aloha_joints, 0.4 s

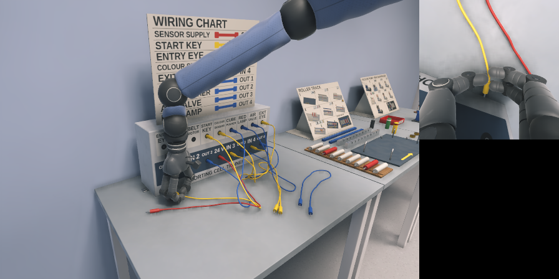R joints 77 27 -110 75 -62 -6 43, 829 -185 2, 0 0 -100, -10 99 0, 0, tips 0 -13 158, 15 8 159, -15 11 160. Torso joints 846. Base. Camera 294 329 493, 58 -74 -36, -79 -61 -1
[1.337, 0.466, -1.926, 1.307, -1.077, -0.096, 0.753, 0.00, 0.000, -0.013, 0.158, 0.015, 0.008, 0.159, -0.015, 0.011, 0.160, 0.846, 0.000, 0.000, 0.000]

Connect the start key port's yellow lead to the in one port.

[1.361, 0.492, -1.894, 1.378, -1.119, -0.123, 0.855, 0.00, 0.000, -0.009, 0.156, 0.015, 0.004, 0.158, -0.015, 0.005, 0.158, 0.846, 0.000, 0.000, 0.000]
